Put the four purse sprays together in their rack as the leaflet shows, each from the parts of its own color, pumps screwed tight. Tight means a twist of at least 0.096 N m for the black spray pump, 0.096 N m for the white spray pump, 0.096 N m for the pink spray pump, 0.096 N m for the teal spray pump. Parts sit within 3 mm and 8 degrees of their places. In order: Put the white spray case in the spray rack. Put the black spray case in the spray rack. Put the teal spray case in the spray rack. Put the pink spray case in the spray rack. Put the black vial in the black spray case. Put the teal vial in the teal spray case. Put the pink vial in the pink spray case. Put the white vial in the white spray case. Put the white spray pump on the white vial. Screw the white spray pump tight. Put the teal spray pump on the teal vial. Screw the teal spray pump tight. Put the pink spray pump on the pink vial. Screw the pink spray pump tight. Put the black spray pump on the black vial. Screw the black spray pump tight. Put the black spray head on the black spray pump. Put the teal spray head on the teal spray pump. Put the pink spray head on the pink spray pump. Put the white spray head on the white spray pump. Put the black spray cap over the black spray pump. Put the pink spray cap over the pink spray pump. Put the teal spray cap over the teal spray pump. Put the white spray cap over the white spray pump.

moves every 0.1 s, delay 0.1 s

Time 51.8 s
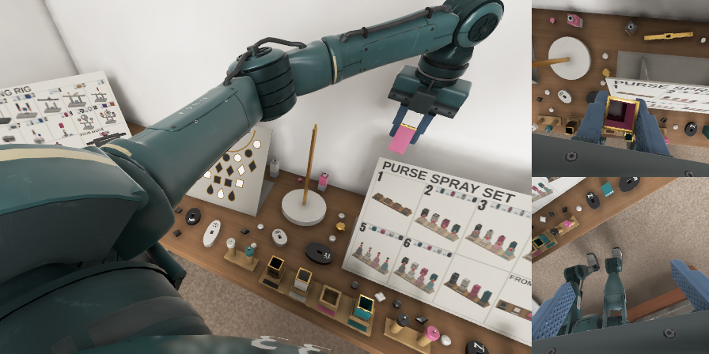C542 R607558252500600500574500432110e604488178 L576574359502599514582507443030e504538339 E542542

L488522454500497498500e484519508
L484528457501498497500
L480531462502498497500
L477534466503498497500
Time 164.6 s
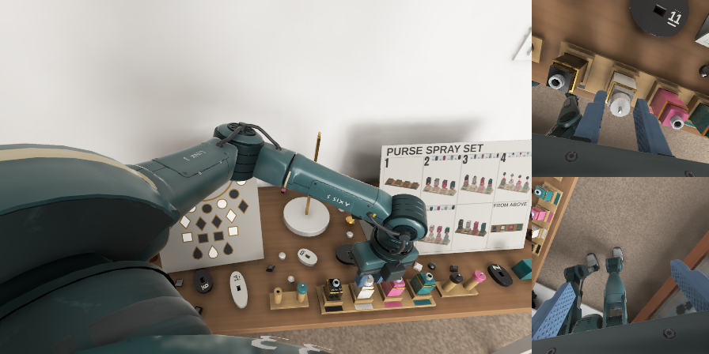C542 R607558252500600500574500432110e604489178 L561638316499600500592501540032e492569340 E542542

L500500500500446499500
L500500500500446499500
L500500499500446500500
L501500500501446500500
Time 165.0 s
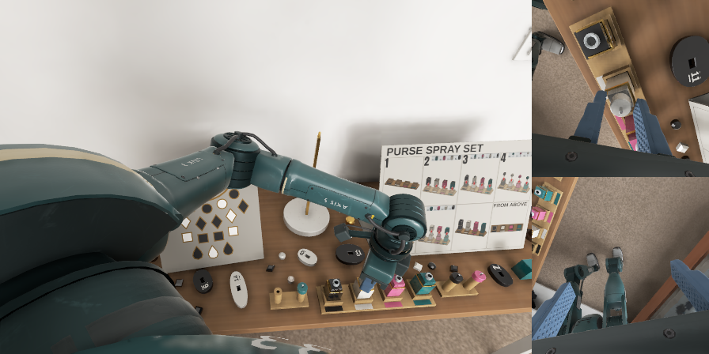C542 R607558252500600500574500432110e604489178 L561638316500600499534501594032e490573339 E542542

L501500500501446500500
L500500500500446500500
L500500499500446500500
L500500500501447500500
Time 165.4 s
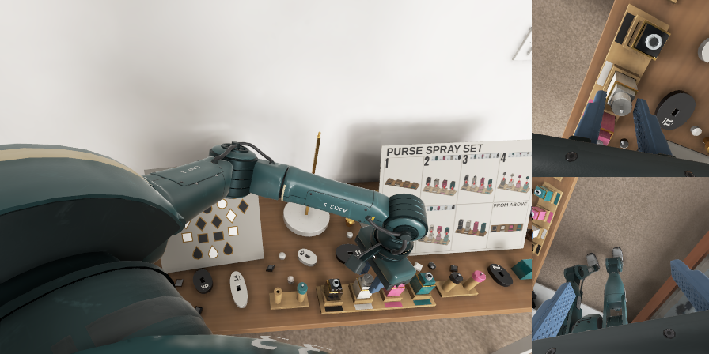C542 R607558252500600500574500432110e604489178 L561638316500600499463501593032e489576337 E542542

L500500500501446500500
L500500500500445500500
L500500500500446499500
L500500500501449500500
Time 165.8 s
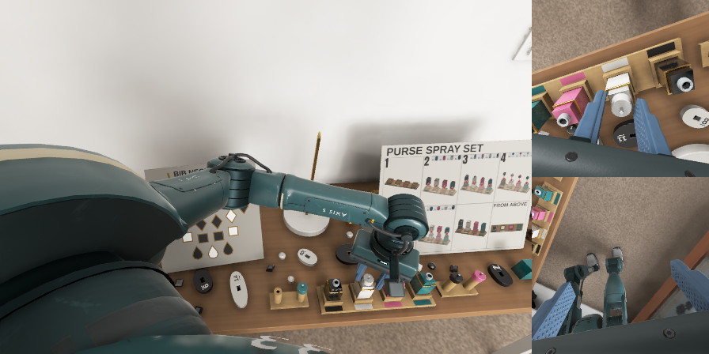C542 R607558252500600500574500432110e604489178 L561637316501600499404501528032e488582334 E542542

L500501500500465500500
L500501500500482500500
L500500500
L500499499500499500500
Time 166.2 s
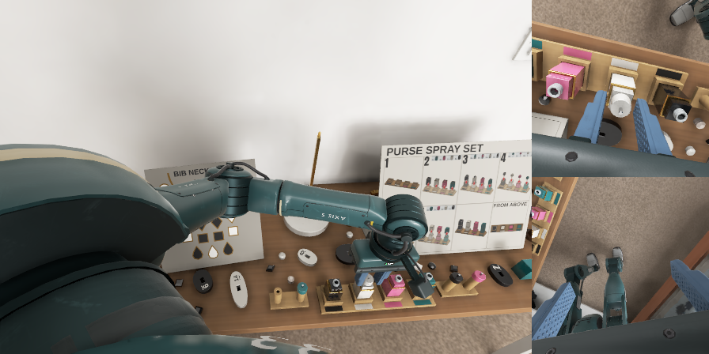C542 R607558252500600500574500432110e604489178 L561638316500600500400500493032e488584333 E542542

hold
L500500500500500500468
hold
hold
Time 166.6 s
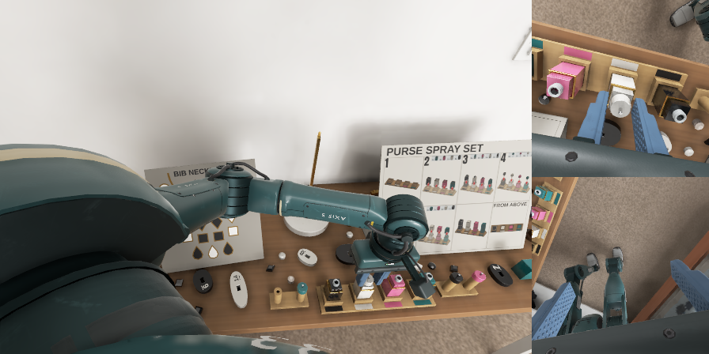C542 R607558252500600500574500432110e604489178 L561638316500600500400500493022e488584333 E542542

hold
L500500500500504500500
L500501500500523500500
L500501500500543500500
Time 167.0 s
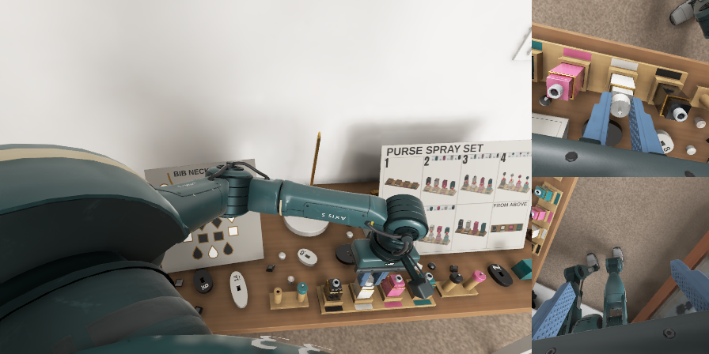C542 R607558252500600500574500432110e604489178 L561638316500600500400500507021e488583333 E542542

L500501500500553500500
L500501500499554500500
L500501500499554500500
L501501500500555500500
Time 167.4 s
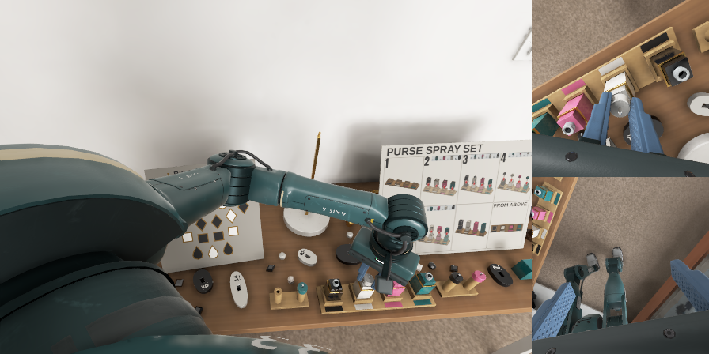C542 R607558252500600500574500432110e604489178 L561638316500600499436500577021e489578336 E542542

L501501500500554500500
L501501500499554500500
L500501500499554500500
L500501500499554500500
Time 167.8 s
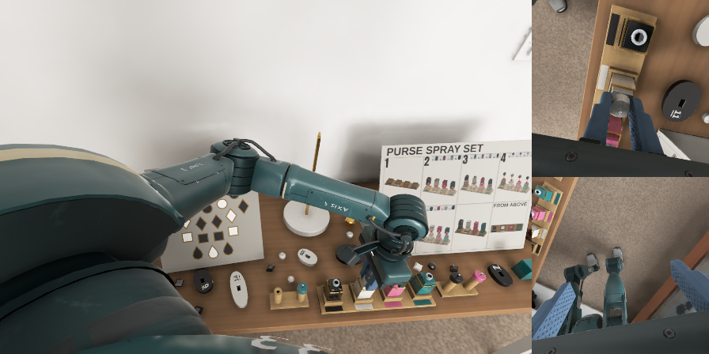C542 R607558252500600500574500432110e604489178 L561638316499600500503500600021e490575338 E542542

L500501500499555500500
L500501499499554500500
L500501499500554500500
L500501499499554500500
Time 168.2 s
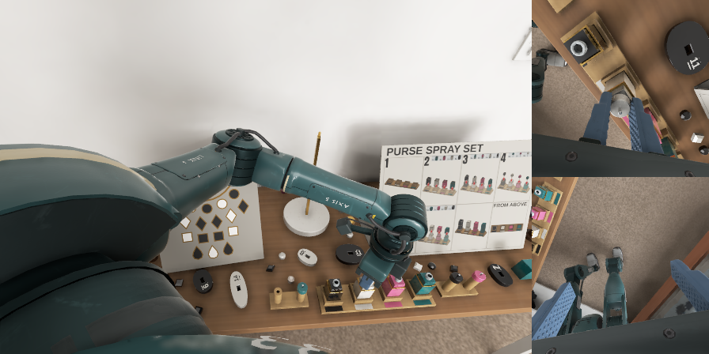C542 R607558252500600500574500432110e604489178 L561638316500600500575500566021e491570339 E542542

L500501499499554500500
L500501500499554500500
L500501500499555501500
L500501500500555501500
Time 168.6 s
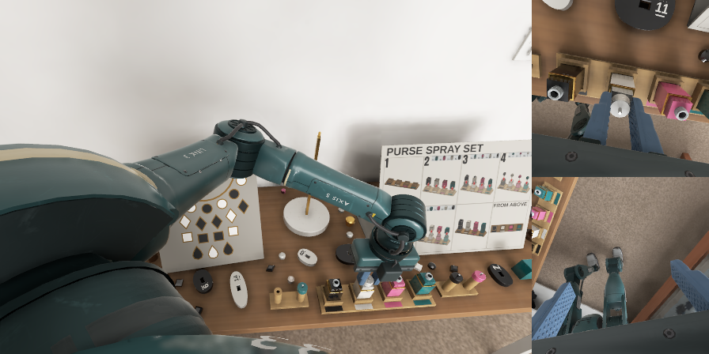C542 R607558252500600500574500432110e604489178 L561638317500600500600500491022e492566341 E542542

L500501500500555500500
L500501500500551500500
L500500500500532501500
hold
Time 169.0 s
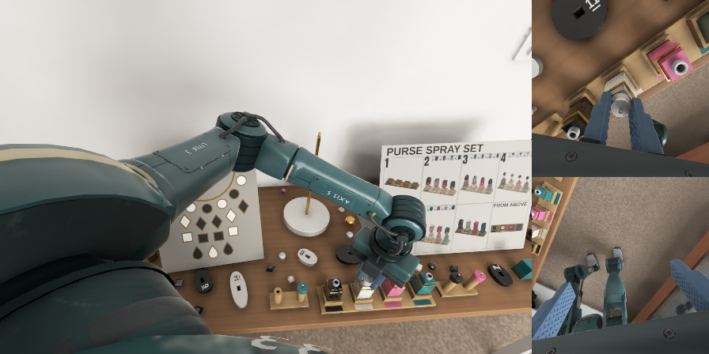C542 R607558252500600500574500432110e604489178 L561638316500600501567500425022e493563341 E542542

L500500500500502500500
hold
L500500500500501500516
hold
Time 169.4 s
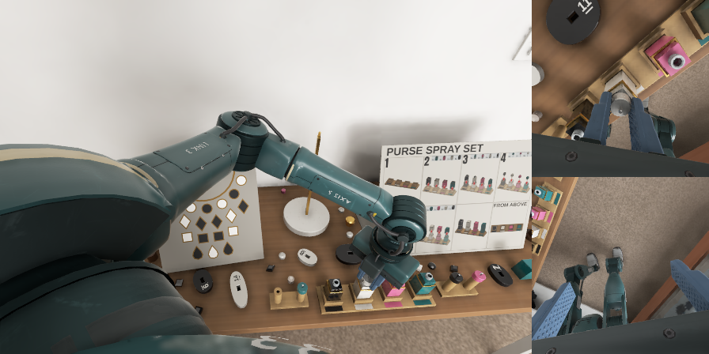C542 R607558252500600500574500432110e604489178 L561638316500600501564501423021e494563341 E542542

hold
hold
hold
hold
L500486500
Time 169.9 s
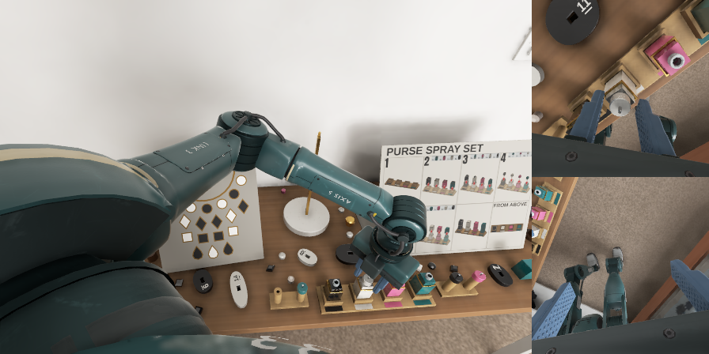C542 R607558252500600500574500432110e604489178 L561638316500600501563501422037e494563341 E542542

L498474501
L486474502499501501500
L471481504498502502500
L460491502498503502500
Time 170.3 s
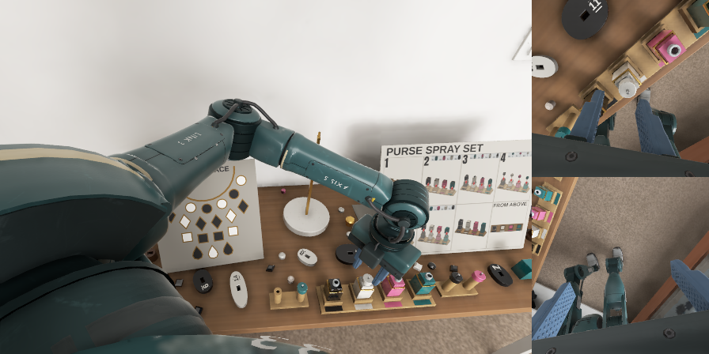C542 R607558252500600500574500432110e604489178 L555628317499600499562500421037e487557345 E542542

L454499498498504502500
L453504493499504501500
L454507492500504499500
L459510494501503498500
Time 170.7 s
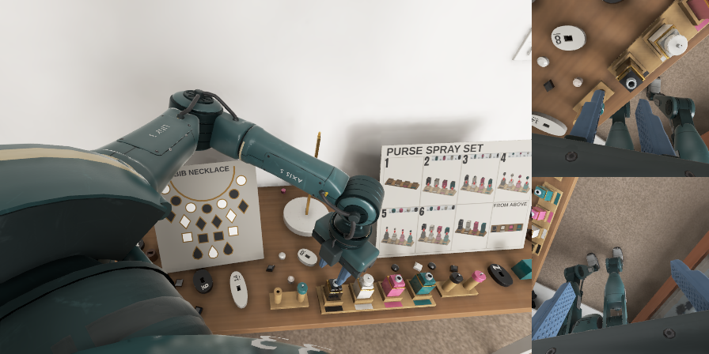C542 R607558252500600500574500432110e604489178 L537628316498600498557500418037e475557348 E542542

L467511496502502498500
L481508498
L494502499500501500500
L500500500
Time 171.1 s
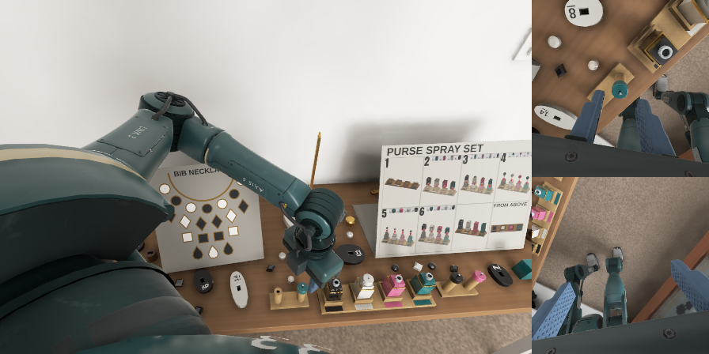C542 R607558252500600500574500432110e604489178 L526632314500600500555500416037e461557348 E542542

hold
L500503500
L499518500
L499532500
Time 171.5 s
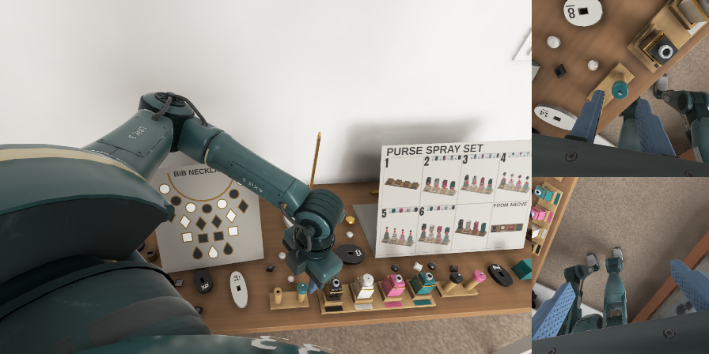C542 R607558252500600500574500432110e604489178 L526633315500600500555500416037e462558348 E542542

L500526500
L500513500
L500504500
hold
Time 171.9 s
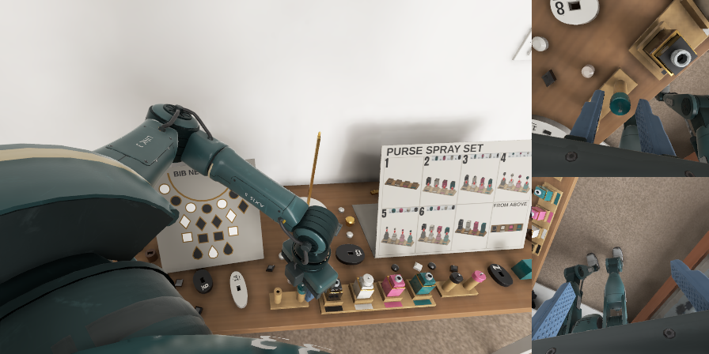C542 R607558252500600500574500432110e604489178 L526643314500600500555500416037e463562347 E542542

hold
L500500500500500500463
hold
hold
hold
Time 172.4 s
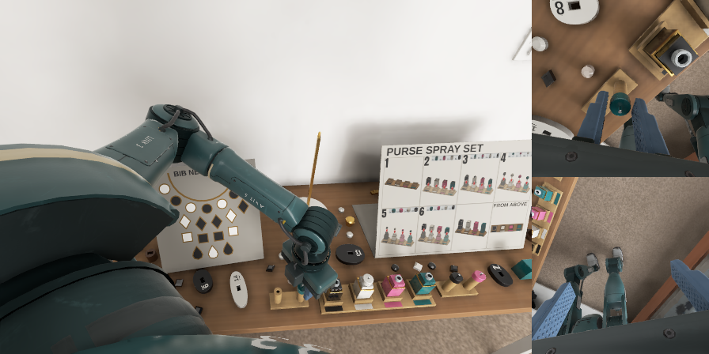C542 R607558252500600500574500432110e604489178 L526643314500600500555500416024e463562347 E542542

hold
hold
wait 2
L500483501
L501466501
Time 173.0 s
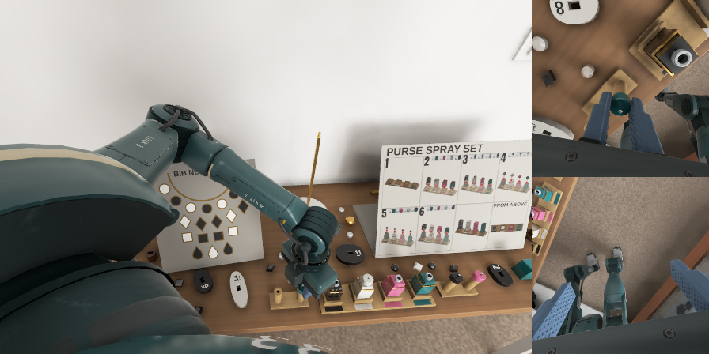C542 R607558252500600500574500432110e604489178 L525642314500600500555500416021e463562347 E542542

L507457500500500501500
L515455499
L529464500499500501500
L542475500499500501500
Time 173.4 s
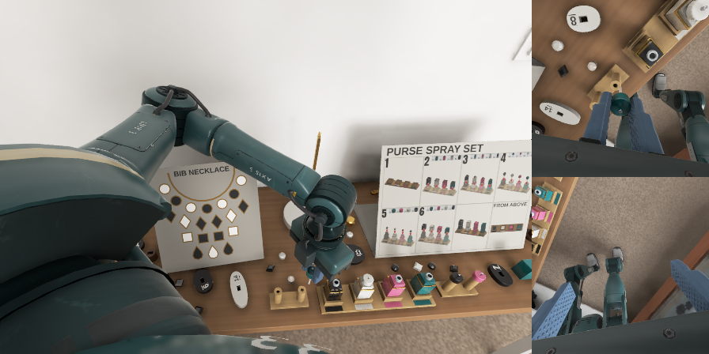C542 R607558252500600500574500432110e604489178 L530623315500600500555500416021e464555348 E542542

L549480501
L550481503
L546481505501500499500
L537483507
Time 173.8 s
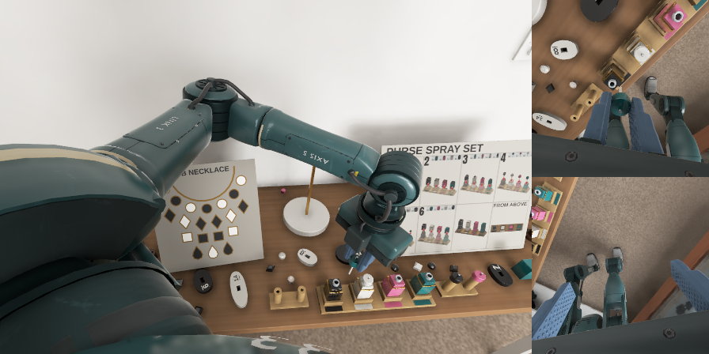C542 R607558252500600500574500432110e604489178 L553613315499600500555500416021e486551346 E542542

L522489505
L507497501500500499500
hold
hold
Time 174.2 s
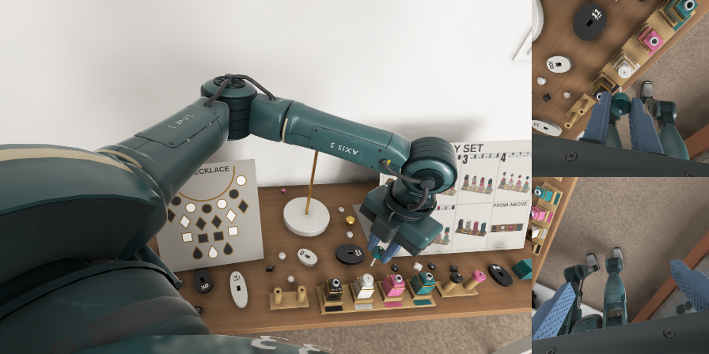C542 R607558252500600500574500432110e604489178 L559610317500600500555500416021e490550345 E542542

hold
hold
hold
L499501500
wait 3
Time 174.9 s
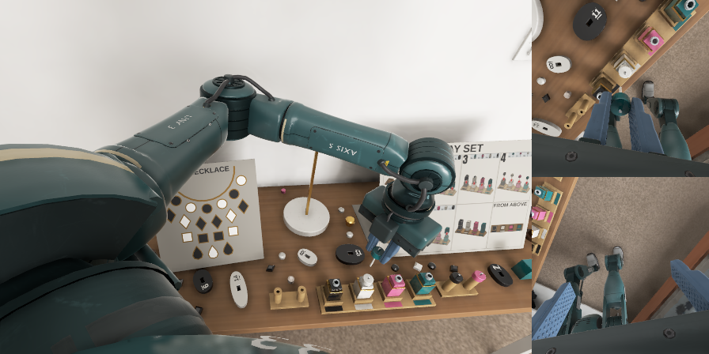C542 R607558252500600500574500432110e604489178 L559611317500600500555500416021e490550345 E542542

B502498500
B507493500
B515485500
B522478501
B527472501
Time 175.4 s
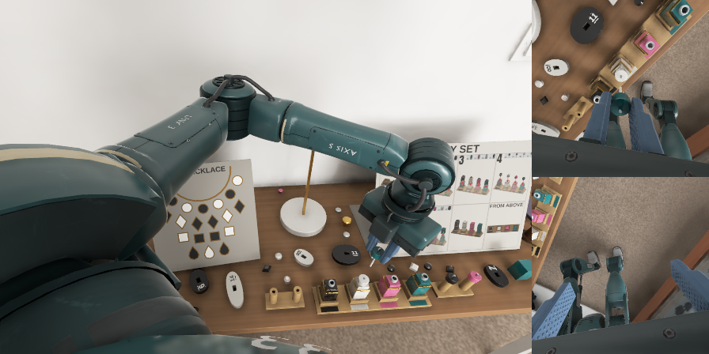C542 R607558252500600500574500432110e607489178 L559610317500600500555500416021e492550345 E542542

B530469501
B531468501
B531469502
B528472501
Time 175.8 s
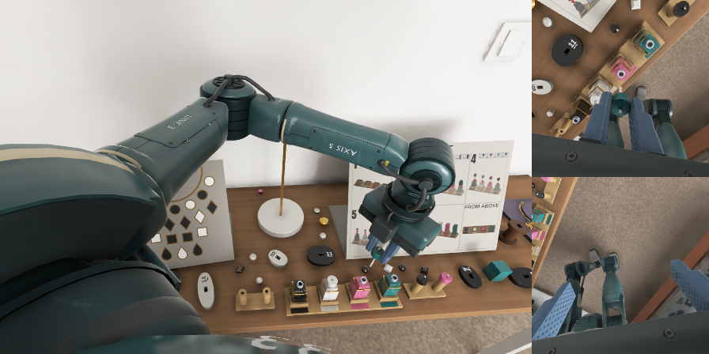C542 R607558252500600500574500432110e604489178 L559611317500600500555500416021e490550345 E542542

B523477501
B516483501
B509491500
hold
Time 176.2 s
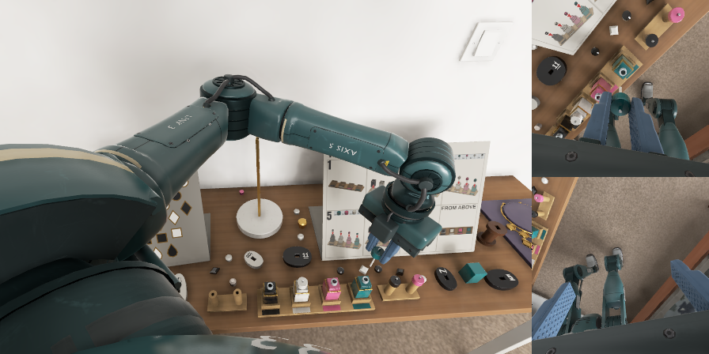C542 R607558252499600500574500432110e604489178 L559611317499600500555500416021e489550345 E542542

hold
hold
hold
hold
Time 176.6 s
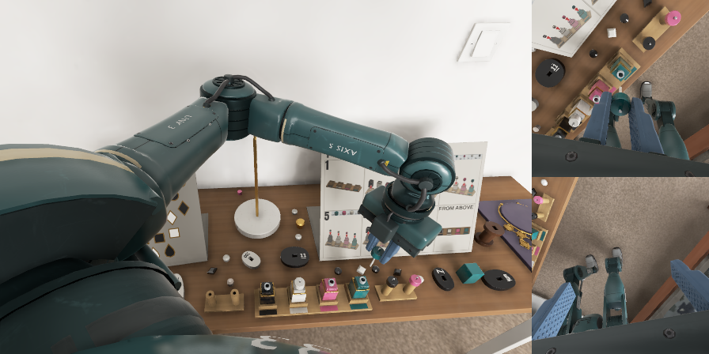C542 R607558252500600500574500432110e604489178 L559611317500600500555500416021e490550345 E542542

hold
hold
L498514500
L496526500
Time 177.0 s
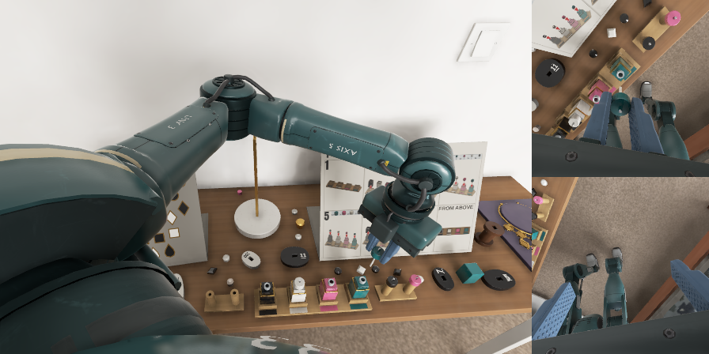C542 R607558252500600500574500432110e604489178 L559613317500600500555500416021e490551345 E542542

L497519500
L499506500
hold
hold
hold
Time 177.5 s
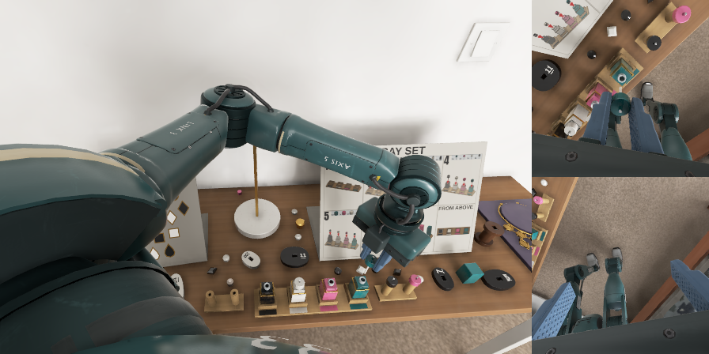C542 R607558252500600500574500432110e604489178 L558618317500600500555500416021e489553345 E542542

hold
hold
L500499501
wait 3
L502509500
L503518500
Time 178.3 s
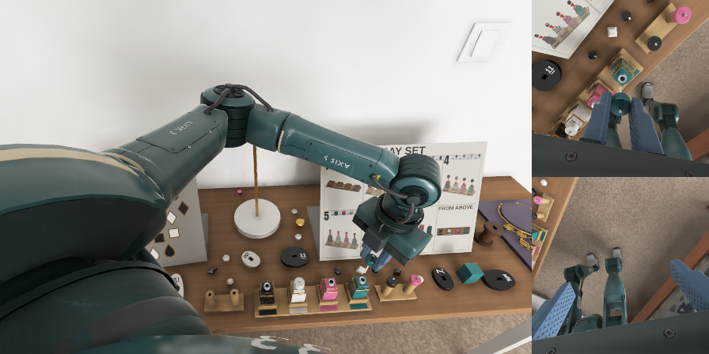C542 R607558252500600500574500432110e604489178 L558618317500600500555500416021e489553345 E542542

L502517500
L501512499
L501508500
L500507500
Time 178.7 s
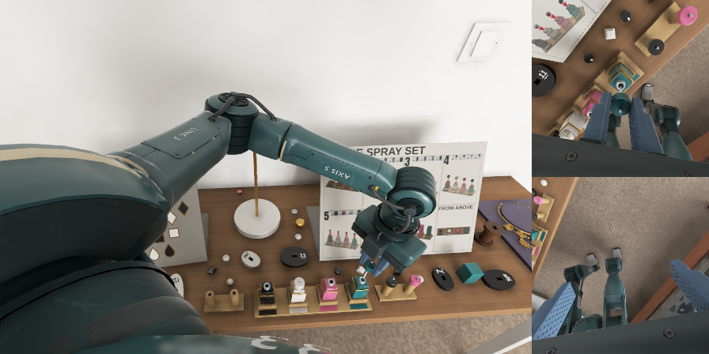C542 R607558252500600500574500432110e604489178 L559625317500600500555500416021e490557344 E542542

L499506500
L499506499
hold
hold
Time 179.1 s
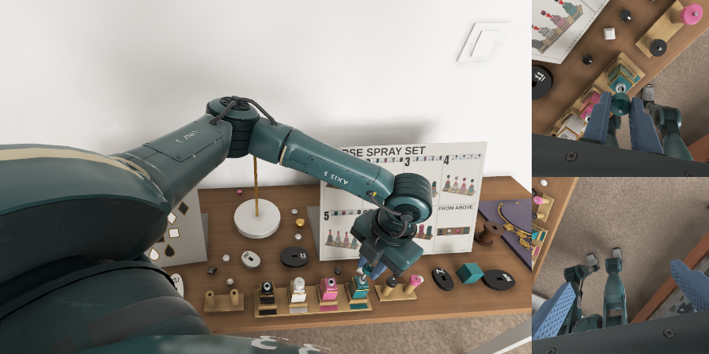C542 R607558252500600500574500432110e604489178 L559627317500600500555500416021e490558344 E542542

hold
L500508500
L500517500
L500521500
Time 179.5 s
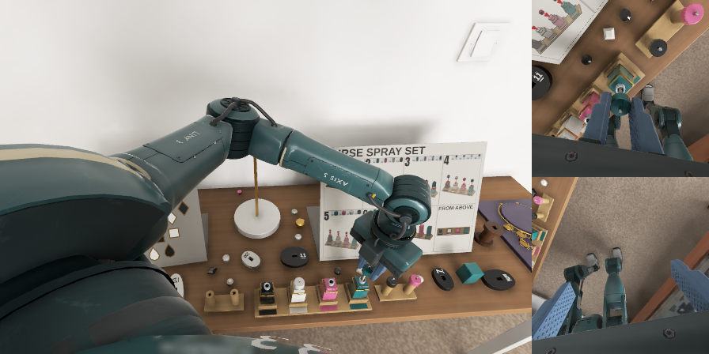C542 R607558252500600500574500432110e604489178 L559628317500600500555500416021e490559344 E542542

L499520500
L500514500
L500508499
hold
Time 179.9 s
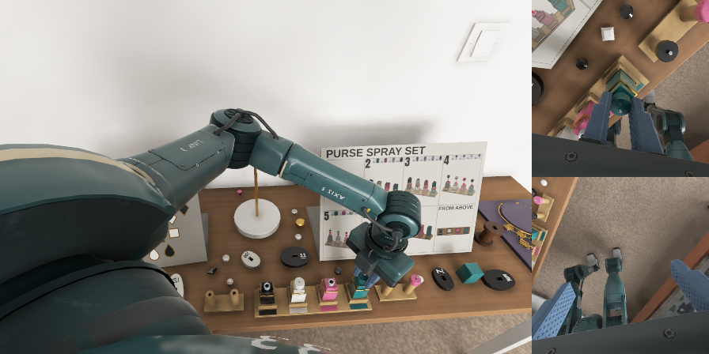C542 R607558252500600500574500432110e604489178 L559636317500600500555500416021e491563342 E542542

hold
L500503500500501500500
hold
L499503500500502500500
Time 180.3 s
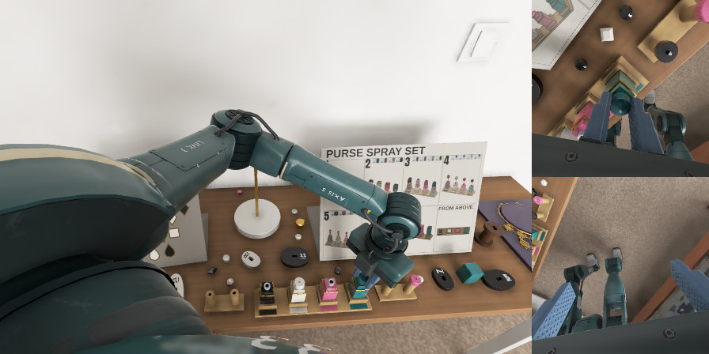C542 R607558252500600500574500432110e604489178 L559637317500600500554500416021e491563342 E542542

L499502500500514500500
L500501500500528500500
L500501500500534500500
L500501500500532500500
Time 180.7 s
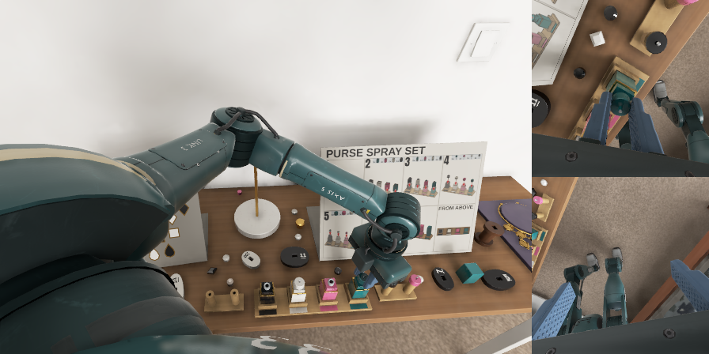C542 R607558252500600500574500432110e604489178 L559636317501600501523500403021e491561343 E542542

L500501500500520500500
L500501500500508501500
hold
hold
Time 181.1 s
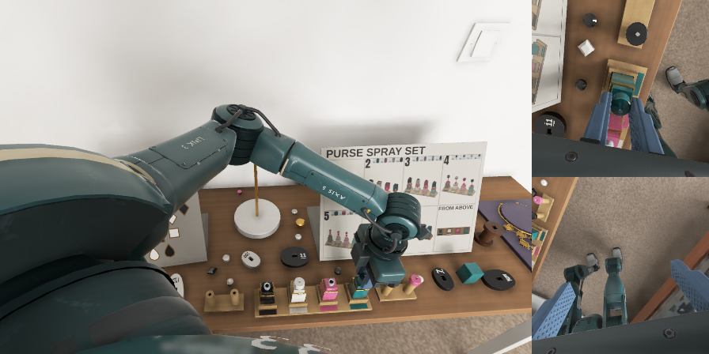C542 R607558252500600500574500432110e604489178 L559636317500600501505501400021e492561343 E542542

L499501500500500500514
L499501500500500500511
hold
hold
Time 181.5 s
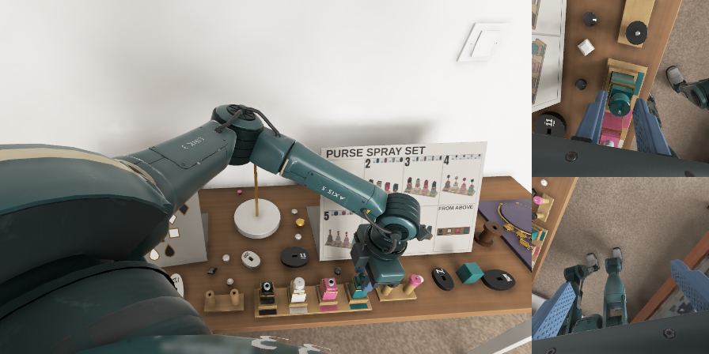C542 R607558252500600500574500432110e604489178 L558637317500600501505501400032e491561343 E542542

L500500500500496500500
L500500500500477500500
L500500500500457500500
L500500500500448500500
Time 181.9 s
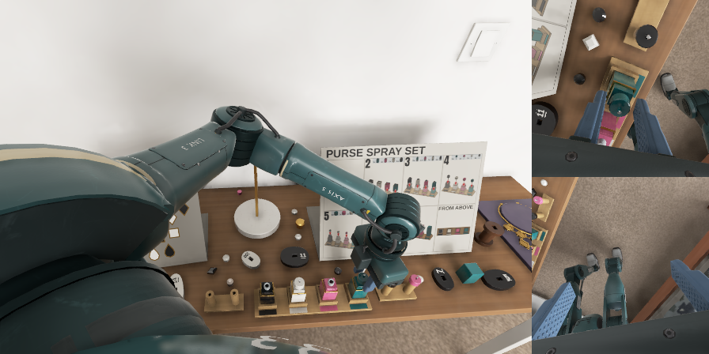C542 R607558252500600500574500432110e604489178 L558637317500600500529500404032e491561343 E542542

L500500500500447500500
L500500500501446500500
L500500500501446500500
L500500499500446499500
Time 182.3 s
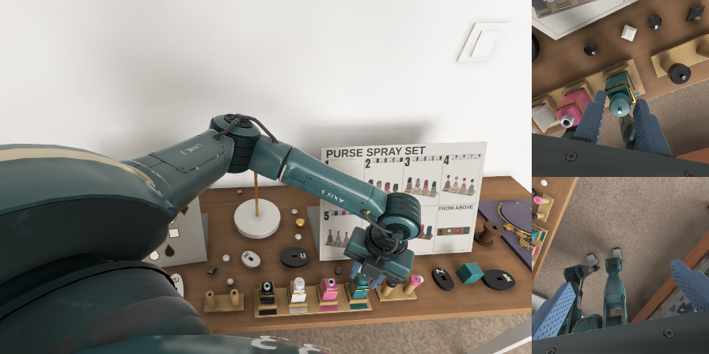C542 R607558252500600500574500432110e604489178 L558637317499600501589501455032e490564342 E542542

L500500500500446499500
L500500500500446500500
L500500500501446500500
L500500500501447500500
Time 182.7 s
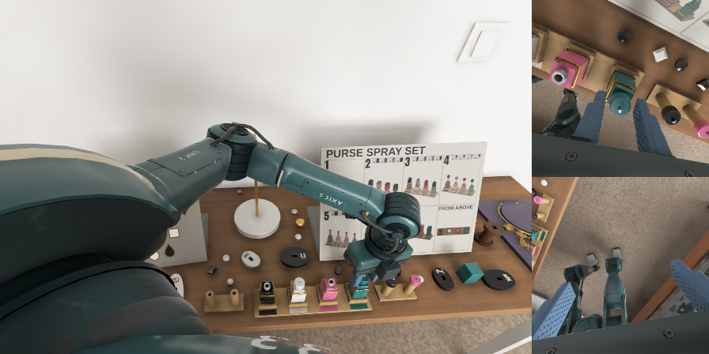C542 R607558252500600500574500432110e604489178 L559637317500600500594500535032e489568341 E542542

L501500500500446500500
L500501500500445500500
L500500500501446500500
L500500499501446500500
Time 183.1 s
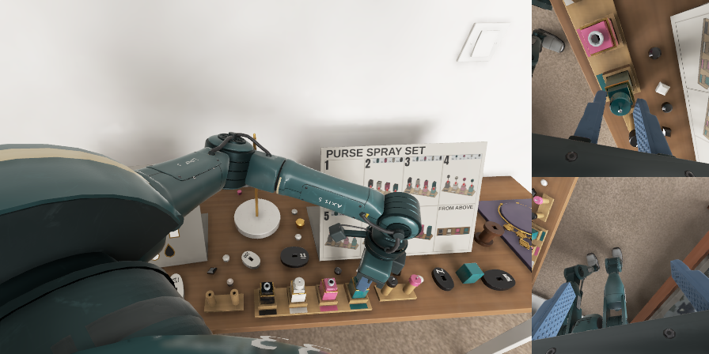C542 R607558252500600500574500432110e604489178 L558637317499600500539501592032e488572340 E542542

L501500499500446499500
L500500500500446499500
L500500500501446500500
L500500500500446500500
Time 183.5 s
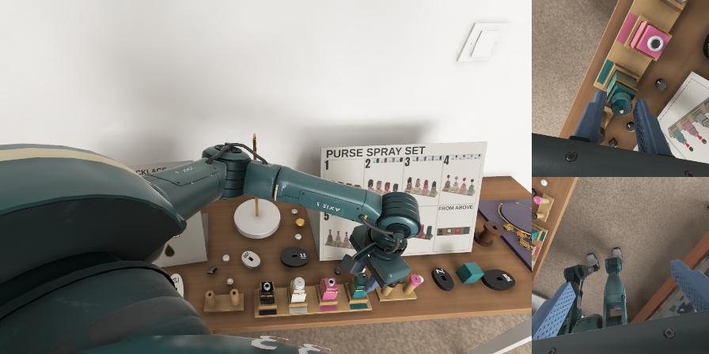C542 R607558252500600500574500432110e604489178 L559637317500600499459501591032e486577338 E542542

L500500500500447500500
L500500500500446500500
L501500500501446500500
L500500500501446500500
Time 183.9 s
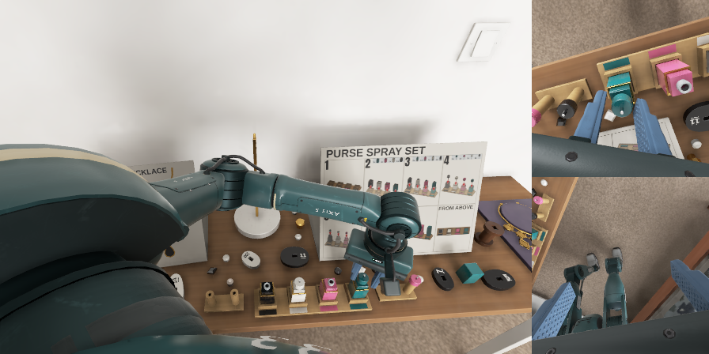C542 R607558252500600500574500432110e604489178 L559637317501600499406501534032e485582335 E542542

L500501500500448500500
L500500500500465500500
L500500500500483500500
L500500499500494500500
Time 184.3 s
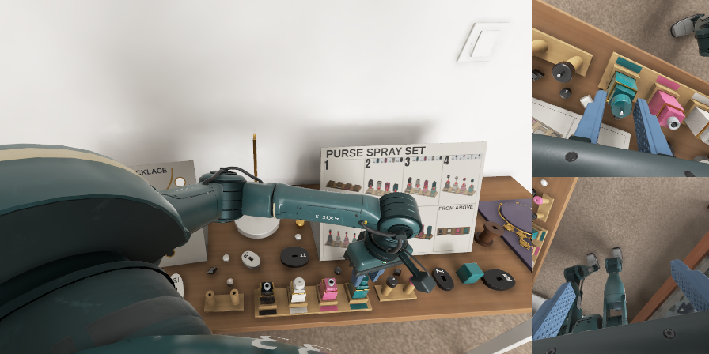C542 R607558252500600500574500432110e604489178 L559637317501600500404501472032e485587332 E542542

hold
L500500500500500500500
L500500500500500500468
hold
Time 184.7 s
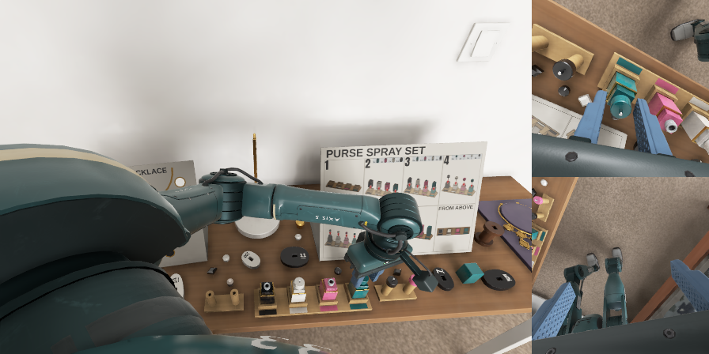C542 R607558252500600500574500432110e604489178 L559637316501600500405501469031e485587332 E542542

hold
hold
L500500501500504500500
L500500501500522500500
